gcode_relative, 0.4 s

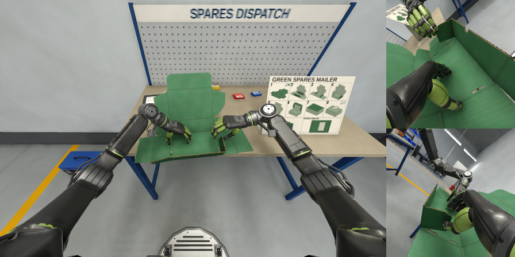R 490 -122 84, -5 51 -86, -9 85 51, 39, tips 15 20 124, 21 75 126, 4 75 125, -13 75 122, -28 77 109. L 519 74 16, 1 -1 -100, -10 99 -1, 83, tips 16 2 124, 21 -95 126, 4 -97 125, -12 -97 122, -27 -98 106. Base. Head 0 45. Camera 102 -1 532, 71 0 -71, 0 -100 0

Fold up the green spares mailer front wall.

T1 G91 G1 X2.0 Y-18.0 Z-1.3 A0.1 B0.1 C-4.0 S39.8
T2 G91 G1 X-0.2 Y-0.5 Z0.2 A0.0 B0.0 C0.0 S83.7
